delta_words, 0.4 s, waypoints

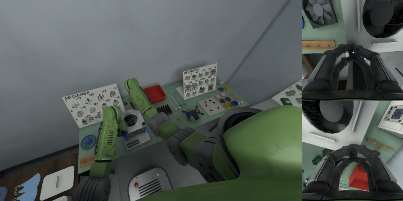R -121 713 490, 0 100 0, -70 0 71, 0, tips 19 -2 145, 18 5 147, -18 7 146, -18 -1 145. L -200 712 276, 0 100 0, 95 0 31, 0, tips 19 1 145, 18 -7 147, -18 -3 146, -18 6 147. Base. Head -21 52. Camera 888, 0 79 62, 100 0 0

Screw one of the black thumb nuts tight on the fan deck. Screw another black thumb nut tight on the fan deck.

R right 1 cw 31t500524485i500462473m500465476r500532476 L right 1 away 1 cw 31t499480487i500534478m500531479r500465477 E500500
